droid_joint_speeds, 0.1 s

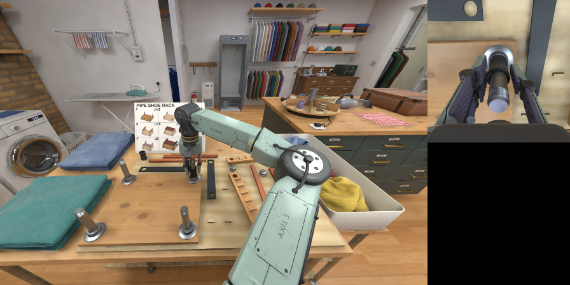R joints 63 106 -79 100 -72 97 -122, 709 -88 92, 0 0 -100, -31 -95 0, 35. Torso joints 618. Base. Camera 241 -28 510, 81 -26 -52, -31 -95 0

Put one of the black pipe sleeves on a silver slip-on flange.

[0.00, 0.00, 0.00, 0.00, 0.00, 0.00, 0.00, 0.55, 0.000, 0.000, 0.000, 0.00]
